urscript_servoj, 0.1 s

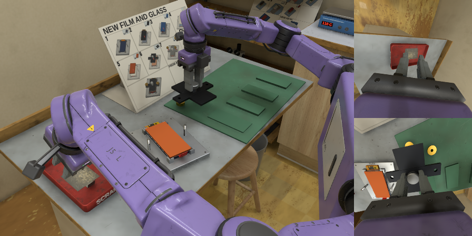R joints 97 50 102 94 -33 -136 -53, 522 -240 118, 0 0 -100, -50 -87 0, 31. L joints 118 43 71 77 -53 -78 -60, 672 237 159, 46 -20 -86, 79 -34 50, 26. Torso joints 681. Base. Camera 287 637 654, 25 -76 -59, -95 -31 0
servoj([1.6999, 0.8644, 1.7725, 1.6401, -0.5701, -2.3783, -0.9219]) # right
rq_move(170) # right
servoj([2.0682, 0.7572, 1.2394, 1.3392, -0.9195, -1.3590, -1.0399]) # left
rq_move(184) # left
set_torso([0.681])
set_base([0.000, 0.000, 0.0000])

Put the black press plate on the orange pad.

servoj([1.7188, 0.6858, 1.7421, 1.5604, -0.5955, -2.3300, -0.7944]) # right
rq_move(194) # right
servoj([2.0659, 0.7601, 1.2384, 1.3435, -0.9228, -1.3547, -1.0404]) # left
set_torso([0.682])
set_base([0.000, 0.000, 0.0001])
